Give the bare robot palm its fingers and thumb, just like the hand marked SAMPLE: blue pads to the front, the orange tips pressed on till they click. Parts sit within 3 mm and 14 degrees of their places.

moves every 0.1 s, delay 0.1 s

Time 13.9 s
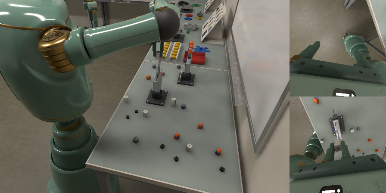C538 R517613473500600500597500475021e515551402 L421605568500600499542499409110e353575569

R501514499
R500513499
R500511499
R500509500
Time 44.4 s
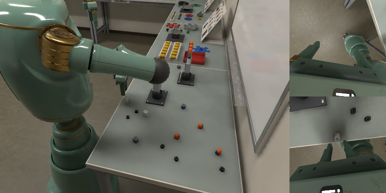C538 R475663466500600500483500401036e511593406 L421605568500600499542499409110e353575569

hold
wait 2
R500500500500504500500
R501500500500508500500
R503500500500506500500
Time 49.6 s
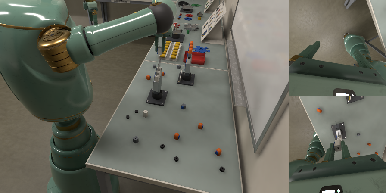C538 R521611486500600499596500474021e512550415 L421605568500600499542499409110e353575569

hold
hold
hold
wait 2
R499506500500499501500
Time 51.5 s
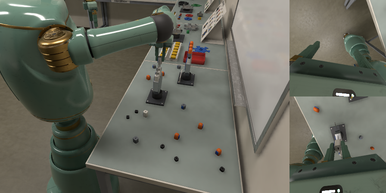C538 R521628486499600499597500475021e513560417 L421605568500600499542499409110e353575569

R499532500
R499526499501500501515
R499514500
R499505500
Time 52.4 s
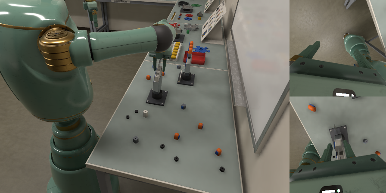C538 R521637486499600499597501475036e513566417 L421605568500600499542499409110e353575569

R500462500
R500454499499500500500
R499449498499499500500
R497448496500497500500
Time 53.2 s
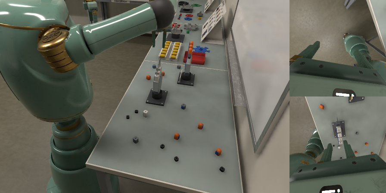C538 R516602480499600499599500484036e512543408 L421605568500600499542499409110e353575569

R474512468500493500500e508507469
R473525466500493501500
R473533467500492501500
R474537468500491501500
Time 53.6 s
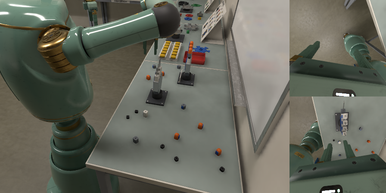C538 R505610466500600500600500495036e516548395 L421605568500600499542499409110e353575569

R475540470499491501500
R476541470499492501500
R476541471500492500500
R476541472501491500500
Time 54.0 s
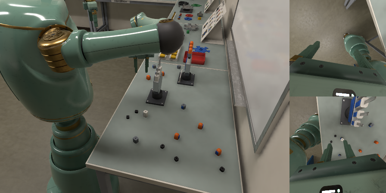C538 R495628453500600499600500507036e517557387 L421605568500600499542499409110e353575569

R477541473501491501500
R478542474500492501500
R480544475500492500500
R481545477500492500500
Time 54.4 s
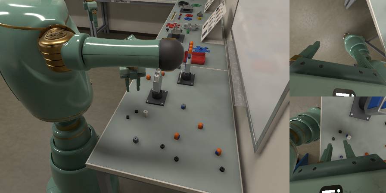C538 R486647442500600500598500520036e518568382 L421605568500600499542499409110e353575569

R482546479500492500500
R485545482500493500500
R490538488501496500500
R494529494501498500500
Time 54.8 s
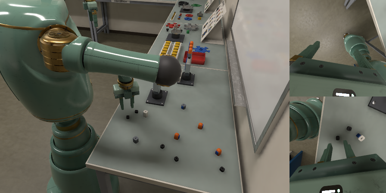C538 R480666435500600500596500529036e516580381 L421605568500600499542499409110e353575569

R498515497
R499504499
R500500500
hold
hold
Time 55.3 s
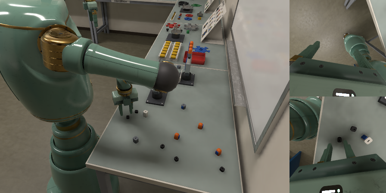C538 R480670434500600500595500530036e516583381 L421605568500600499542499409110e353575569

R500499500500507500500
R500501500500514500500
R502507500500517500500
R504513501500515500500
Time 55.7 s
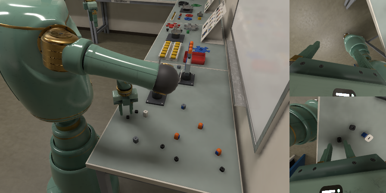C538 R480671434500600500599500514036e515585379 L421605568500600499542499409110e353575569

R503514501500511500500
R502513501500507500500
R501510500
R500507500
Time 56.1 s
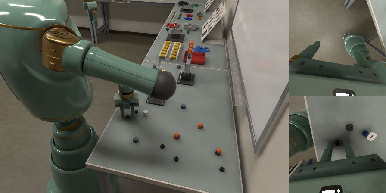C538 R481677435500600500600500503036e514590379 L421605568500600499542499409110e353575569

R500503500500500500500
hold
hold
R500500499500500500464
hold
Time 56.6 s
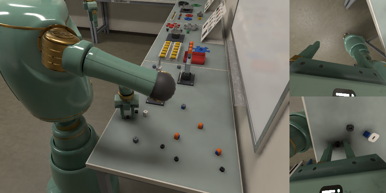C538 R481677435500600500600500502036e514590379 L421605568500600499542499409110e353575569

hold
hold
hold
hold
R500488501
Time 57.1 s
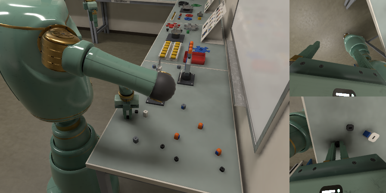C538 R481678434500600500600500502014e514590379 L421605568500600499542499409110e353575569

R502474502500501500500
R507461505500503500500
R512453509500504500500e507467501
R515450513499505500500e507465504
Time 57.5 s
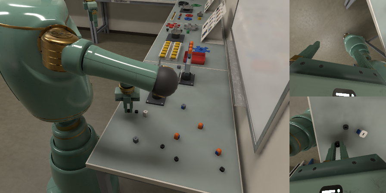C538 R484662437500600501600500499014e516581378 L421605568500600499542499409110e353575569

R518450516499506500500
R520450518499506500500
R521451518499506500500
R522452520499507500500
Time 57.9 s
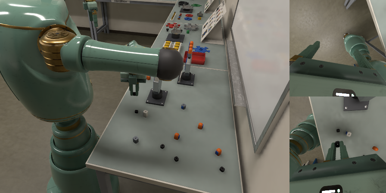C538 R492641444500600500599500490014e517567380 L421605568500600499542499409110e353575569

R523454521500507500500
R526456523500506500500
R529460525499506500500
R532467529499506499500
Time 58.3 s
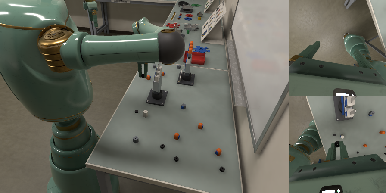C538 R503622454499600499598500480014e517557385 L421605568500600499542499409110e353575569

R534476531500506499500
R530488527
R523498520501502499500
R513502511
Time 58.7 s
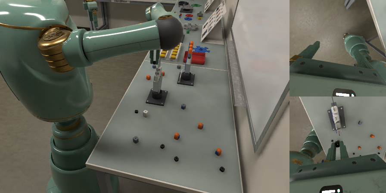C538 R515616465499600499597500475014e517553394 L421605568500600499542499409110e353575569

hold
hold
hold
hold
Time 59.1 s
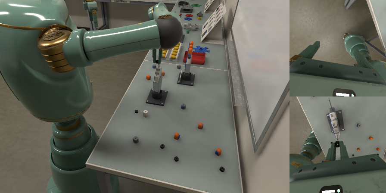C538 R516617466500600500597500474014e517554395 L421605568500600499542499409110e353575569

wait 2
R500506500
R500513500
R500515500
R500513500500500499500
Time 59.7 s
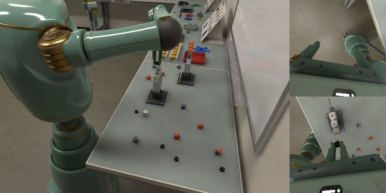C538 R516620466500600499597500474014e517556395 L421605568500600499542499409110e353575569

R499511500
R499509500
R500505500
hold
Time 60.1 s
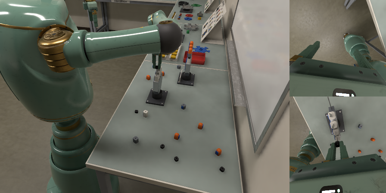C538 R516625466501600499597499474014e517558396 L421605568500600499542499409110e353575569

hold
hold
R499510500
R499519500
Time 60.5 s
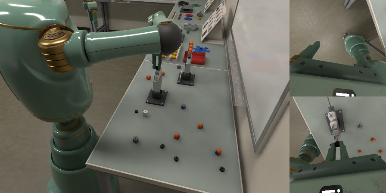C538 R516626466501600499597499474014e517559396 L421605568500600499542499409110e353575569

R499523500
R499521500500500500522
R499513500
hold
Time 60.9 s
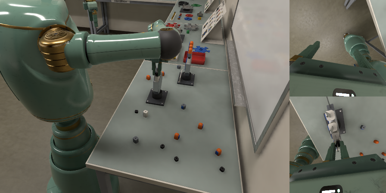C538 R516635466501600499597499474036e518564397 L421605568500600499542499409110e353575569

hold
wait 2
R500488499
R500476499
R500464499
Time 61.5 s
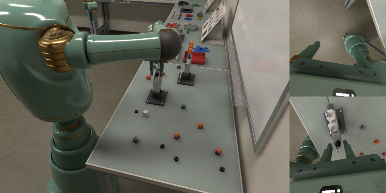C538 R516632466501600499597499474036e518561396 L421605568500600499542499409110e353575569

R500460496
R501468483500502500500
R501483469500503500500
R501501458500506501500
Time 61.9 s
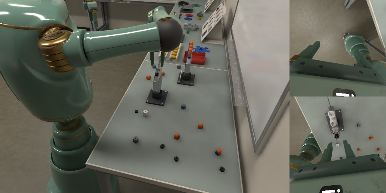C538 R517618462501600500596499473036e517554388 L421605568500600499542499409110e353575569

R501515453500508501500
R501525453499509501500
R501530455499509500500
R501532456500509500500
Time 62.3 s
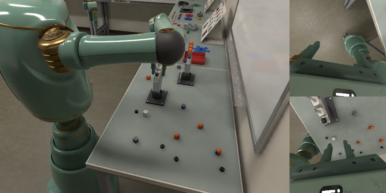C538 R517625443500600499592499462036e515559370 L421605568500600499542499409110e353575569

R501533456500508500500
R501533457500508501500
R501534458500509501500
R501534459500509500500
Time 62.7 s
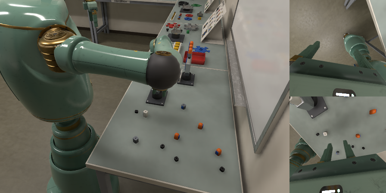C538 R518639424500600500587500450036e509567353 L421605568500600499542499409110e353575569

R500535459500509500500
R501535459500509500500
R501535459500509500500
R501535460500508500500
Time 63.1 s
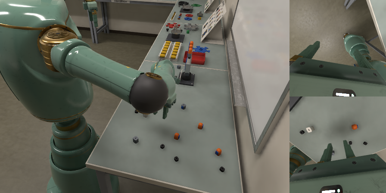C538 R518655406500600500579500439036e500573341 L421605568500600499542499409110e353575569

R501534462500507500500
R501528469500505500500
R501520478
R500510488
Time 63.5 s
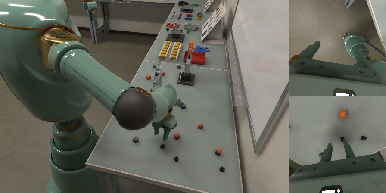C538 R519668391499600500574500432036e495576335 L421605568500600499542499409110e353575569

hold
hold
hold
hold
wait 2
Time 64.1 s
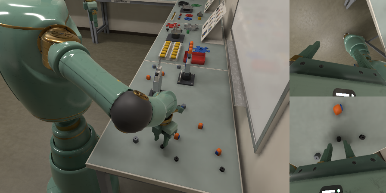C538 R519670389499600500574500432036e494576334 L421605568500600499542499409110e353575569

R500500501
hold
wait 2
R502507499500502500500
R503513498500503500500
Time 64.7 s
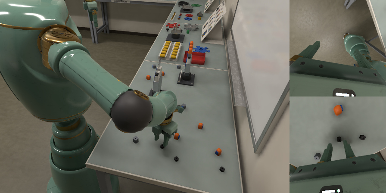C538 R519670390500600500574500432036e495576335 L421605568500600499542499409110e353575569

R503515499
R502513499500501499500
R501510499500501499500e504501504
R500507500
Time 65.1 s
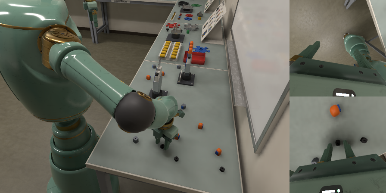C538 R520676389500600500572500430036e497578337 L421605568500600499542499409110e353575569

hold
hold
hold
R500500500500500500464
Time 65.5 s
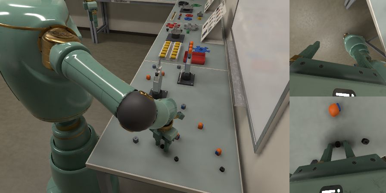C538 R520677389500600500571500430036e497578338 L421605568500600499542499409110e353575569

R500500500
hold
hold
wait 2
R500488503
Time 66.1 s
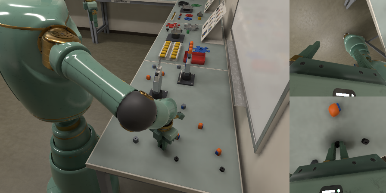C538 R520678389500600500571500430014e497578338 L421605568500600499542499409110e353575569

R500476508
R499466520500497500500
R499461531500494501500
R499459538500492501500
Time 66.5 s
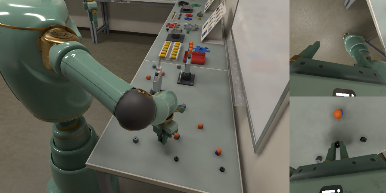C538 R520667395500600500573500432014e498575338 L421605568500600499542499409110e353575569

R499460540500491500500
R499460542499491500500
R498461542499491500500
R498462542500491500500e520482532
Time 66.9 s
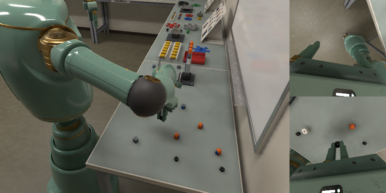C538 R520649413500600500581500442014e506570348 L421605568500600499542499409110e353575569

R499462542500491500500
R499462543500491500500
R499463543500491500500
R499464544500491500500
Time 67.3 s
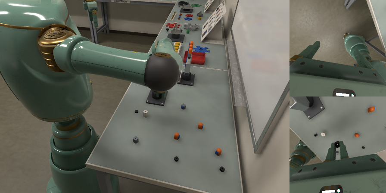C538 R519633431500600499588499453014e513562363 L421605568499600499542499409110e353575569

R499465545500491500500
R499468547500491500500
R499471548500491500500
R499476550500492500500
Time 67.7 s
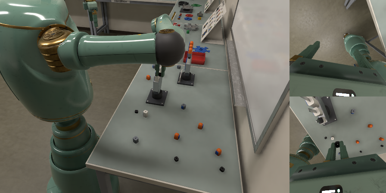C538 R519619451500600499594500466014e517554383 L421605568500600499542499409110e353575569

R498483551500493500500
R498495542501495500500
R499505530
R500507515501499499500
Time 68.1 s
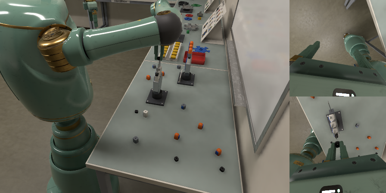C538 R518613470499600499597500474014e516552400 L421605568500600499542499409110e353575569

hold
hold
hold
hold
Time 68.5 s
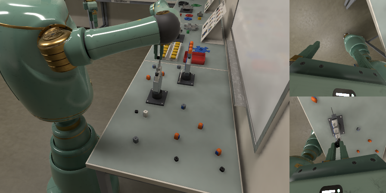C538 R518615473500600499597500475014e516553402 L421605568500600499542499409110e353575569

hold
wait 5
R500506499
R500512499500501499500
R499515500
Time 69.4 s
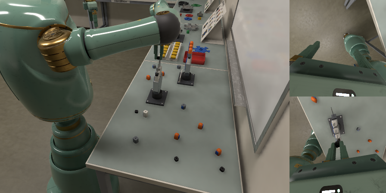C538 R518617473500600499597499474014e516554402 L421605568500600499542499409110e353575569

R499513500500500499500
R500511500
R500509500
R499505500
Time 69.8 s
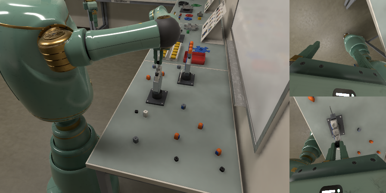C538 R518622473501600499597498474014e516557402 L421605568500600499542499409110e353575569

hold
hold
hold
R500509499
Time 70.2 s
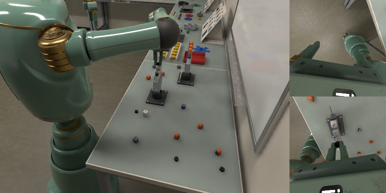C538 R518623473502600499597498474014e517557402 L421605568500600499542499409110e353575569

R500519499
R500523500
R499522500500500500522
R499513499
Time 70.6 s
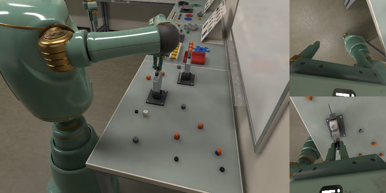C538 R518632473501600499597498474031e517562403 L421605568500600499542499409110e353575569

hold
hold
R500500500
hold
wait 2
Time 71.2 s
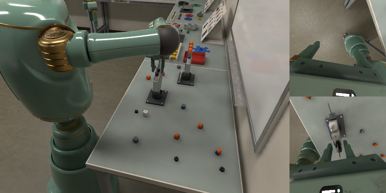C538 R518633473502600499597498474036e517563403 L421605568500600499542499409110e353575569

R500487500
R500474499
R500464496
R501464491500499500500
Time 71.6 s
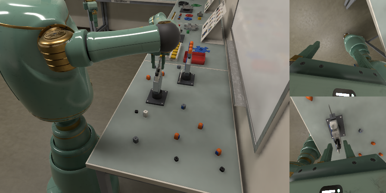C538 R518624472502600499597498474036e517558401 L421605568500600499542499409110e353575569

R504475477500497500500
R506490461500495500500
R508506451500493500500
R508517448499491501500
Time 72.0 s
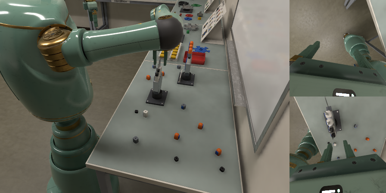C538 R521618458502600500598498481036e517554387 L421605568500600499542499409110e353575569

R508523448499489501500
R508525450500489501500
R507526450500490501500
R507527450499490500500
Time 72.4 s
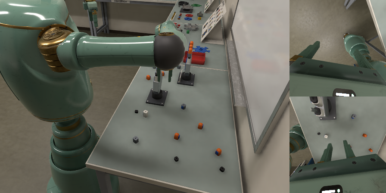C538 R524629436501600500600499496036e514559366 L421605568500600499542499409110e353575569

R508527451499490500500
R507527451500490501500
R507527451500490500500
R508528451500489500500
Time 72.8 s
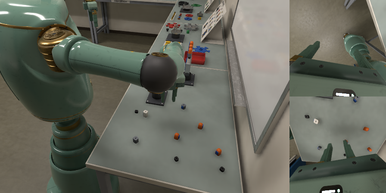C538 R528641415501600500599499512036e507564349 L421605568500600499542499409110e353575569

R508529452500489500500
R508529453500490500500
R507529453499490500500
R507530453499490500500
